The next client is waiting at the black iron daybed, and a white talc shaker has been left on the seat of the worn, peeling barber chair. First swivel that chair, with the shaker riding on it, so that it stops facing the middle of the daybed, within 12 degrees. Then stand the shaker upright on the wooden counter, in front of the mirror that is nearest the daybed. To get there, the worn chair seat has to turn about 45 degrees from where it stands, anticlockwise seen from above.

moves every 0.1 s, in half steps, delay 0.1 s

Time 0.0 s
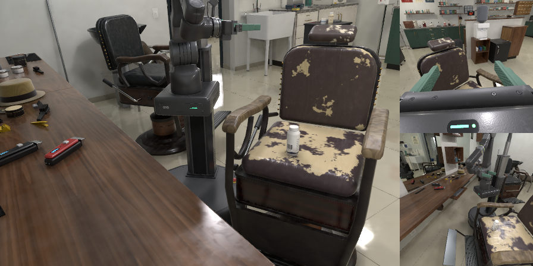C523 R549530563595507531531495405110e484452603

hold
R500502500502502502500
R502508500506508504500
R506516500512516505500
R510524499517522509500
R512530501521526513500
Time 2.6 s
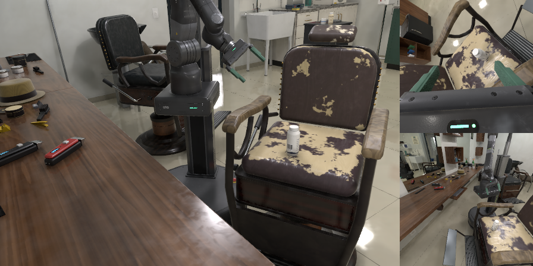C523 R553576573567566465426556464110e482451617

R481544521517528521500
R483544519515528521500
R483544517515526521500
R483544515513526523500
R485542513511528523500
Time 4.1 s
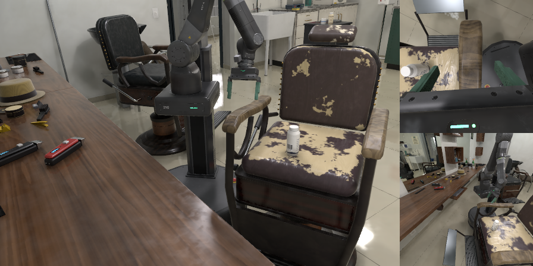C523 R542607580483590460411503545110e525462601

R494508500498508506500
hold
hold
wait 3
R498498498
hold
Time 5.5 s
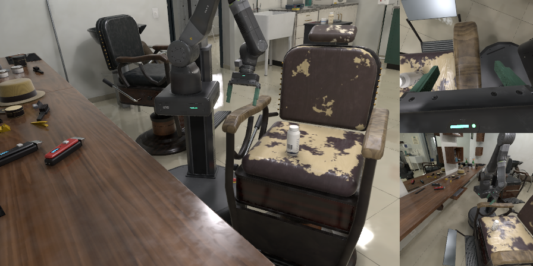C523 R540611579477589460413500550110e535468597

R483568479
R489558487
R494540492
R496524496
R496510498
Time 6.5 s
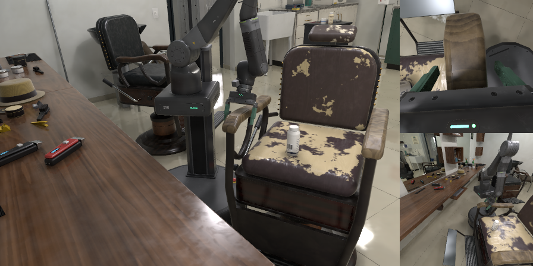C523 R536630573477589460413500550110e552484587

R498498500
hold
R500500500500500500460
R498500500500500500474
hold
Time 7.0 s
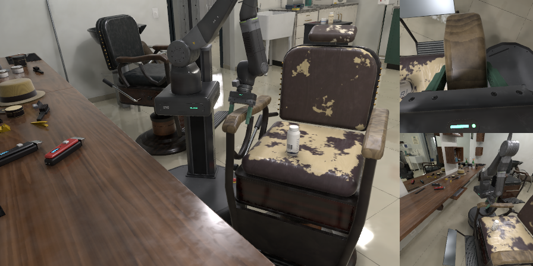C523 R536630573477589460413500550070e552484587

hold
hold
R500500498
R500500492500498498500
R501500482500494498500
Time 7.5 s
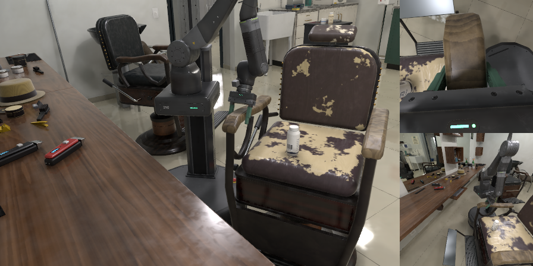C523 R536630573476589460414500550066e552484587

R502498462500486498500
R507498442500478498500
R512500419500468500500
R519500405500464500500
R524498398500462500500
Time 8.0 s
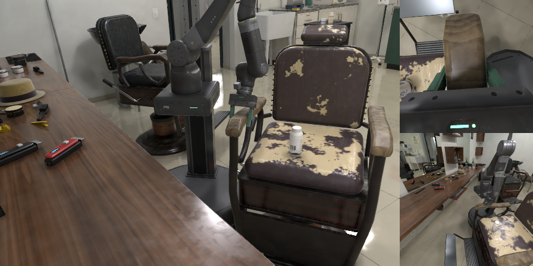C523 R537630565481589459409500541066e548484581

R530498398498460498500
R537498406498462500500
R541498410500464498500
R545498413500464498500
R551498415498462498500
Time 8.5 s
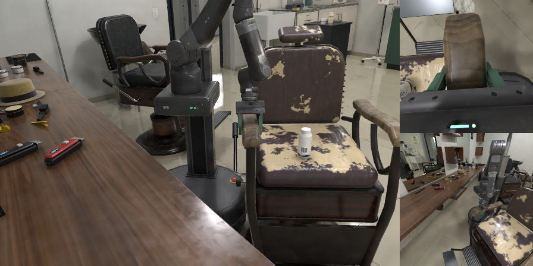C523 R546630539496589455400499507066e540484569

R556498421498464498500
R556498427498464498500
R553498439498470498500
R543498452498476498500
R530498468498484498500
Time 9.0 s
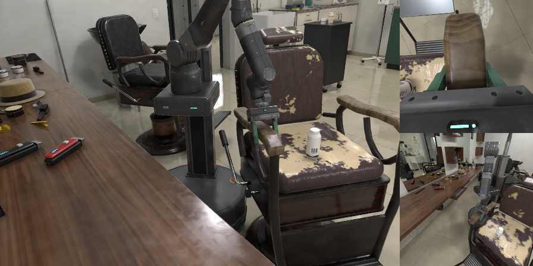C523 R558630522508589456402499480066e534486560

R517496483498490498534
R506496494
hold
hold
hold
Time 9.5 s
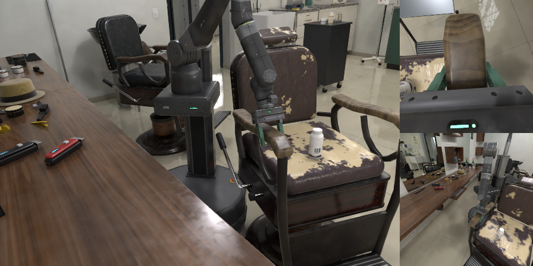C523 R562630518511589456403499474073e533487557

hold
R500498502
hold
hold
hold
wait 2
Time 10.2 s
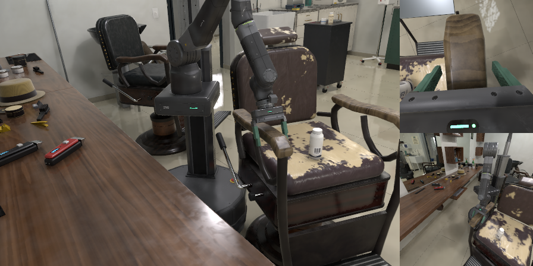C523 R562630518512589456403500474100e533487558

R498498502
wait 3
R498478508
R497452514500498500500
R501424522500496500500
R510414532500492498500
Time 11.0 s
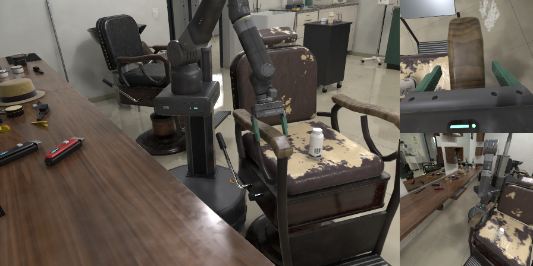C523 R562623520512589456404500473100e531483560

R538430542498486498500
R569456550496482498500
R589482553496480498500
R593496553496480498500
R595504553498480496500
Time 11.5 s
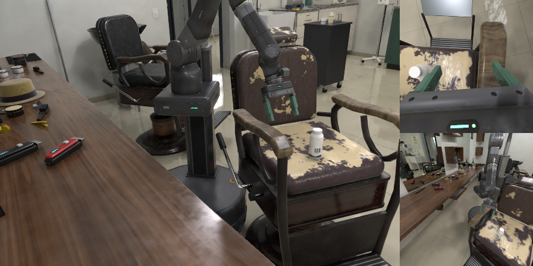C523 R577610532519587455409500460100e529473574

R595504553498480496500
R595506551496480496500
R593512551496480498500
R581532544496480498500
R564552535498482496500
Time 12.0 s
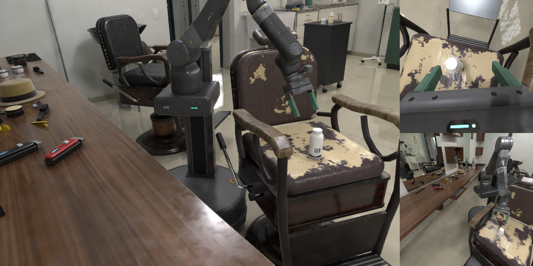C523 R603613546529586457417500444100e542478582

R539556522498486496500
R515544509498490498500
R500524504
hold
hold
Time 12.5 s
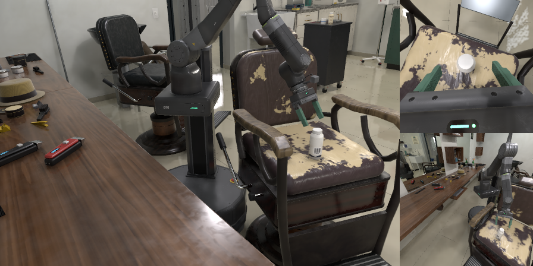C523 R610624550534584459423500436100e553488582

hold
hold
hold
R498498498
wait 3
R504520494
R509544489
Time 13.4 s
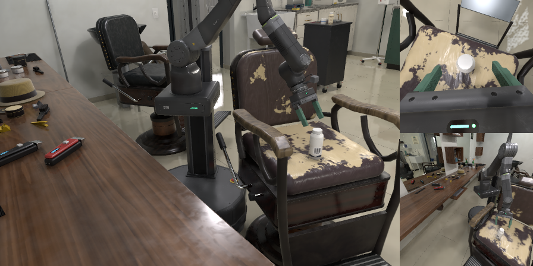C523 R610624549534584459423500436100e553488582

R515566483
R517574481
R515570481
R513558485
R507538490
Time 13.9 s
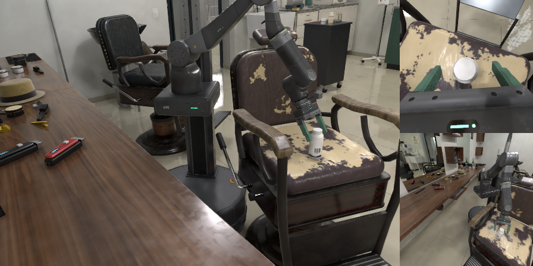C523 R614641545534585459423500436100e563502577

R504522494
R502508498
hold
hold
R498500500500500500460
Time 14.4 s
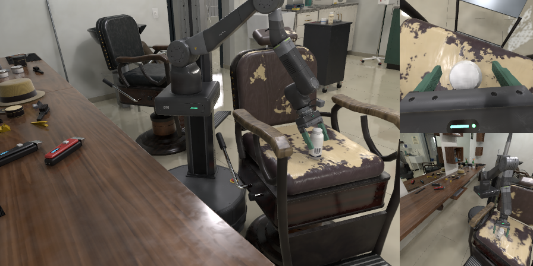C523 R615647543534584459423500436100e566507576

R498500500500500500460
R498498500500500500460
hold
R498498500500500500460
R498500500500500500473
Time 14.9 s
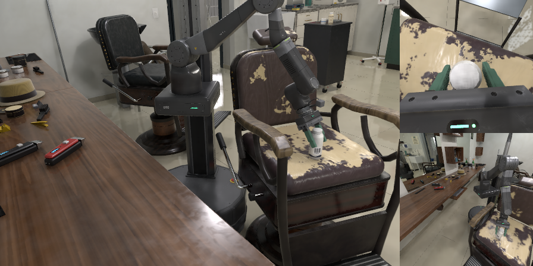C523 R615647543534584459423500436060e566507576

hold
hold
hold
hold
R498496502
R498484502
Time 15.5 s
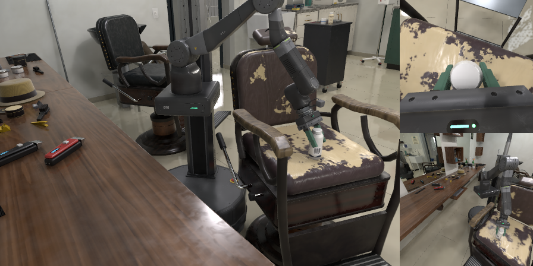C523 R615647543534585459423500436051e566507576

R498466500
R498442500
R496420500
R494410498
R490410497
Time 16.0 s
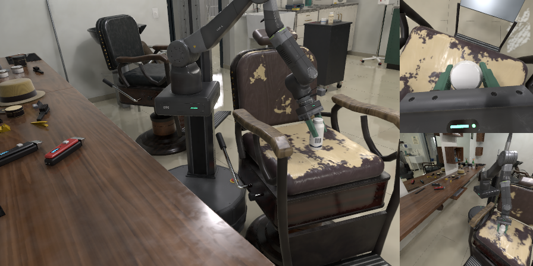C523 R615636543534584459423500436051e560498577

R488412495
R488414497
R488426497
R490442497
R494466498
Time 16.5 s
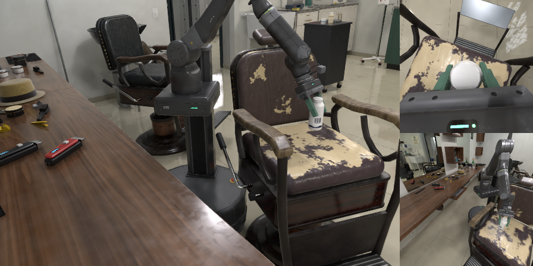C523 R612612542534585459423500436051e546482580

hold
hold
hold
R486480495500504498500
R469460488500510498500
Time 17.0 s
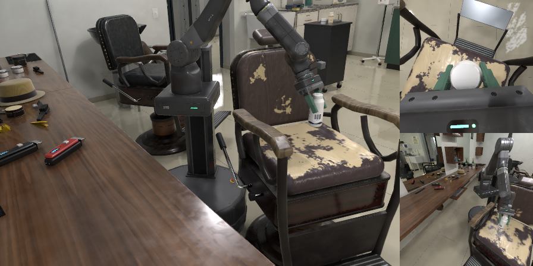C523 R612609542534585459423500436051e544480580

R451438479500518500500
R436426473500522502500
R428422470500524500500
R420430468500524500500
R414442465500524500500
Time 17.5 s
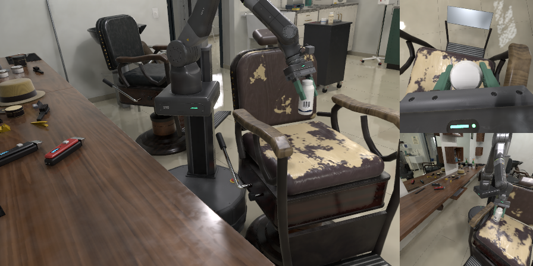C523 R597592535527584453413501451051e530469584

R408454461500524500500
R402468459500524502500
R399478457498524502500
R397488458498524500500
R397494458500524500500
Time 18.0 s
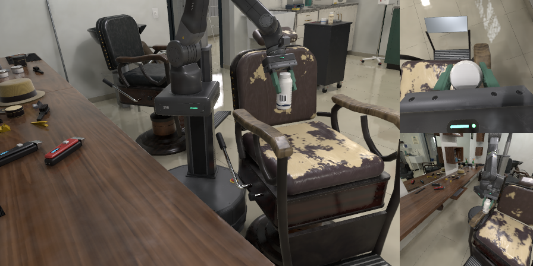C523 R572583525516584449404500471051e513461587

R395498458500526500500
R397498458500526500500
R398498460500524502500
R398496460498524502500
R396498460498524500500
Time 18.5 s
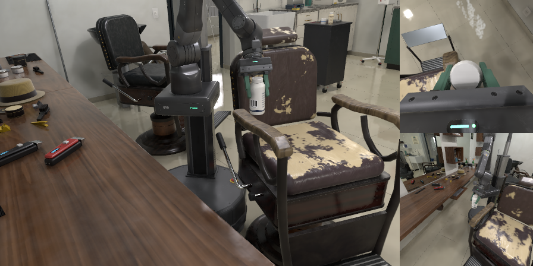C523 R544582513504585447400500493051e502459585

R395498458500524500500
R395498458500524500500
R398498460500524502500
R398498460500524502500
R398498460498524500500
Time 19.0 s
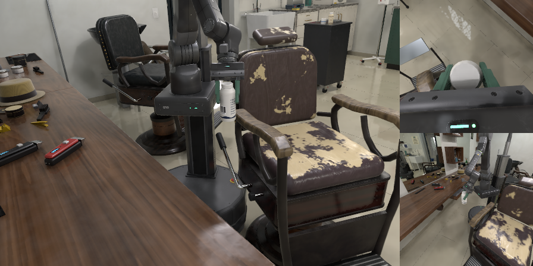C523 R517583502492585447401500515051e493458582

R396498460498524500500
R398498460500524500500
R398498460500526502500
R398498460500526502500
R398496462500524500500
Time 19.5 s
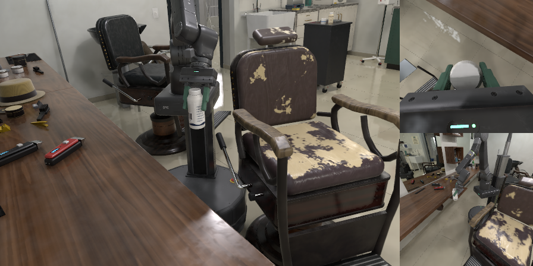C523 R492583492482585450406500535051e485460577

R398496462498524500500
R398498462498524502500
R400498461500524502500
R400496459500524500500
R398496462498524500500
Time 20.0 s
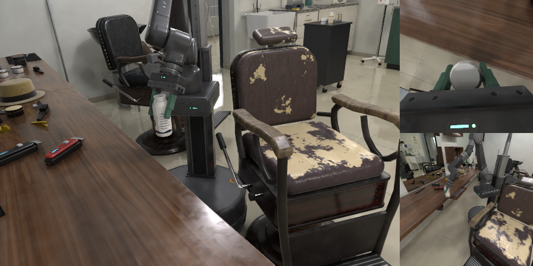C523 R463583480470585456418500557051e475463570

R398498462498524502500
R400500463500524502500
R402506463500524500500
R406514463498522500500
R422528470498516502500
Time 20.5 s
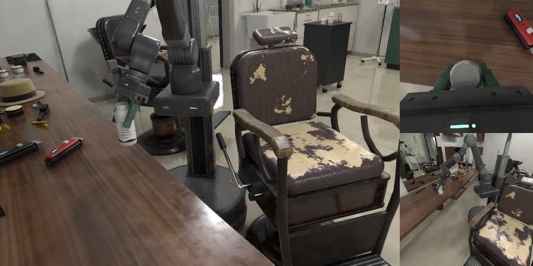C523 R436584470461585464432500573051e465469561

R441540477500510502500
R465542486
R484538493500502500500
R496528498
R500520502
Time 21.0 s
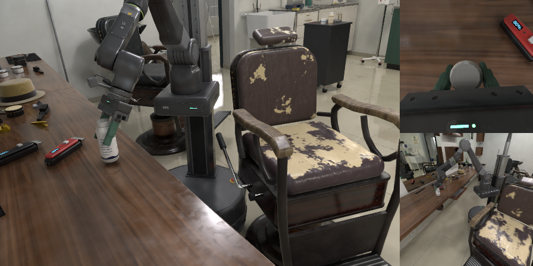C523 R424594465458585467437500578051e457478551

R500508502
hold
hold
R500500502498500500540
R500500502498500500540
R500500502500500500540
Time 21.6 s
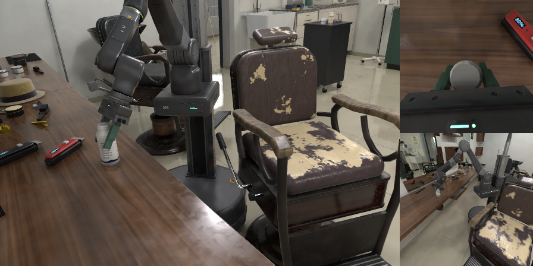C523 R424596465458584466437500578051e457479550

R500500502500500500540
R502498500500500500528
R502498502
hold
R500498502
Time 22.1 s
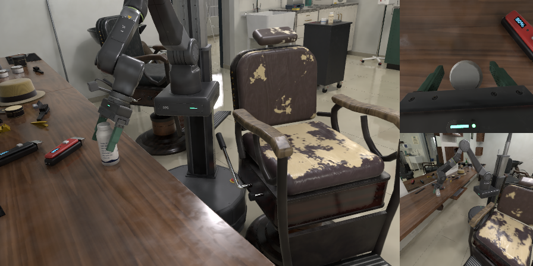C523 R424596465458585467437500578091e457480550

hold
hold
R504492504
R511478509
R521458517
R532436526
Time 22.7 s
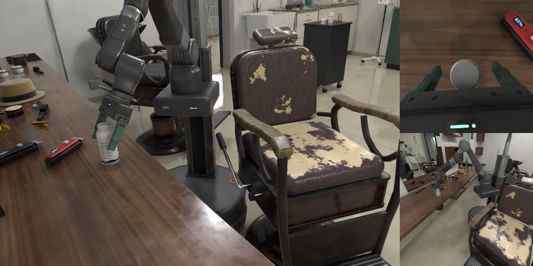C523 R425595465458585467437500578100e457478551

R538422530
R538416532
R536418530
R534420528
R527432523
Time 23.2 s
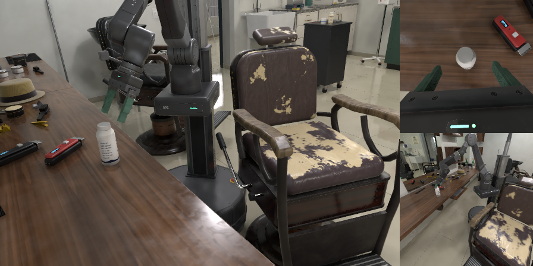C523 R434575473458584466437500578100e465467565

R519452517
R509474510
R504488504
hold
hold
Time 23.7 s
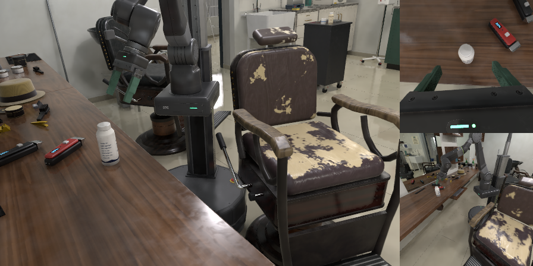C523 R438564476458584467437500578100e468462573

hold
hold
hold
R502498504
R502498506
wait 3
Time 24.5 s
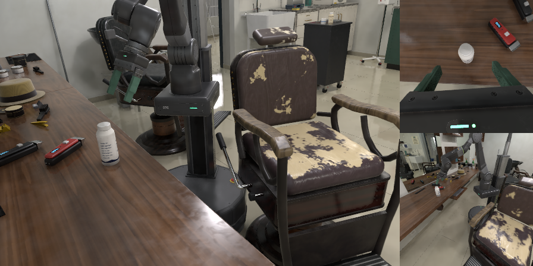C523 R438564476458584467437500578100e469462573

hold
hold
hold
hold
hold
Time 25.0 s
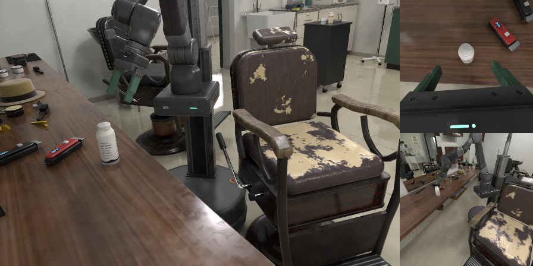C523 R438564476458585467437500578100e469462573

hold
hold
hold
hold
hold
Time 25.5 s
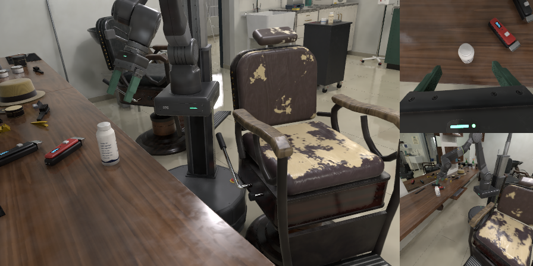C523 R438564476458585467437500578100e469462573

hold
hold
hold
hold
hold
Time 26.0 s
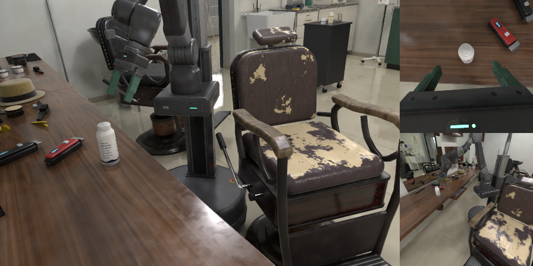C523 R438564476458585467437500578100e469462573

done
